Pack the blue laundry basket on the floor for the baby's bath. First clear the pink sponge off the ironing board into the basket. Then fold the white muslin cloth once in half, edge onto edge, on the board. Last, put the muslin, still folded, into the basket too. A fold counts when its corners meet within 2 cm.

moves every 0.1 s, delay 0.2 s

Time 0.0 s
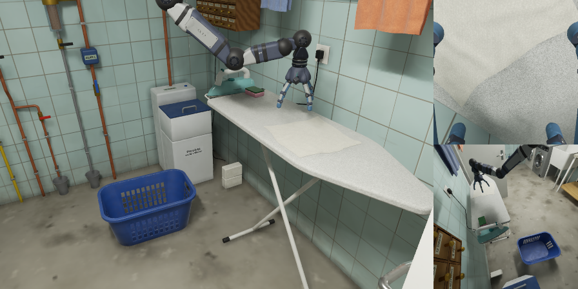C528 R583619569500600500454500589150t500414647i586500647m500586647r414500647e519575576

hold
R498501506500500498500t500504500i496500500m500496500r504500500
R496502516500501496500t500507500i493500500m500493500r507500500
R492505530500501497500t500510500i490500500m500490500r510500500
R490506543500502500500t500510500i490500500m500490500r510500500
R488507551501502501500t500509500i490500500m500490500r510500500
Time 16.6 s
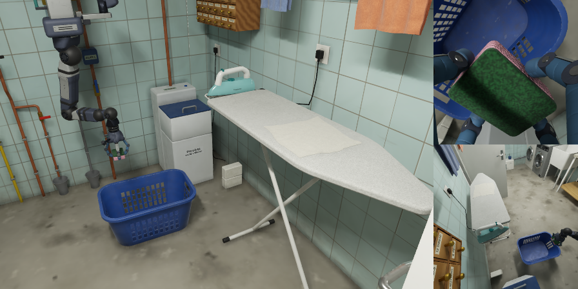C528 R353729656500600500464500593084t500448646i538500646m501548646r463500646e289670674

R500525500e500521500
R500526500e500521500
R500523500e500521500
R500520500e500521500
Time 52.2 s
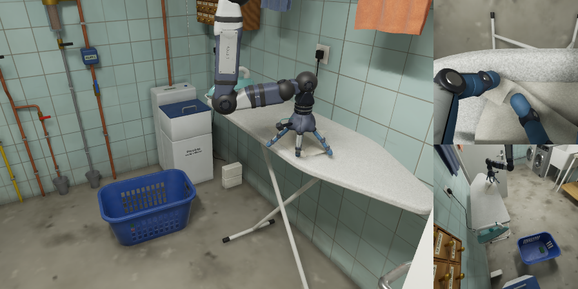C528 R573640502500600500531500595025t500479647i610500633m500520646r392500634e508592502

R499490500500500496500
R499482502500500493500
R495478512501500494500
R493478520501500495500
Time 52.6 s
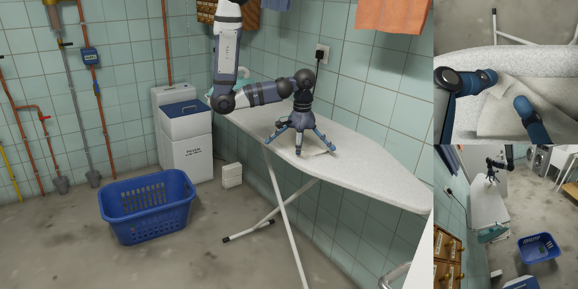C528 R573636502506600500531498595029t500478646i614500629m500523647r385500629e505591502

R494487515
R497496506
hold
hold
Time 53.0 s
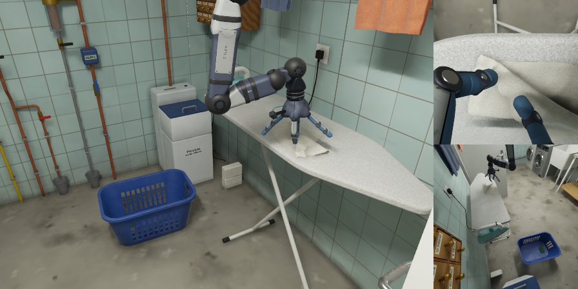C528 R571630508510599500531497595029t500478646i615500629m500523647r385500629e502591501

R512499518502499499500
R524498537503499498500
R530498546503500498500
R529498546
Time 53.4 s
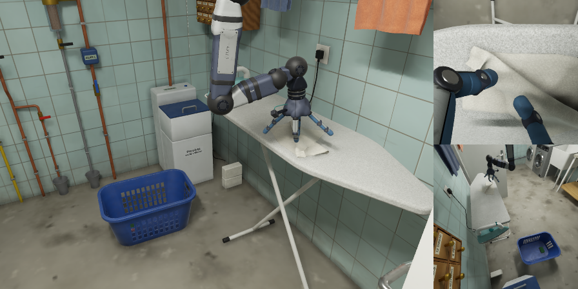C528 R576629516512599502530494595029t500478646i615500629m500523647r385500629e508592500

R530497547502500500500
R530497547502500501500
R529498546502500502500
R529497546501500503500
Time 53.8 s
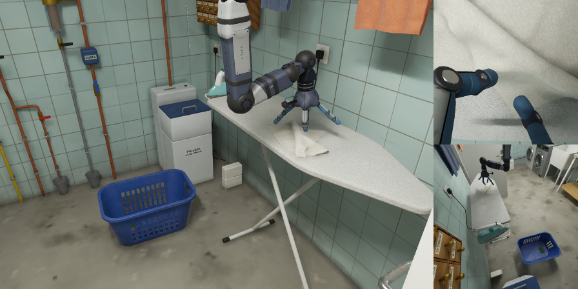C528 R588628535512599504530492595029t500478646i615500629m500523647r385500629e525592506

R530497546499500505500
R528497543497499506500
R517498527498499505500
R505499509
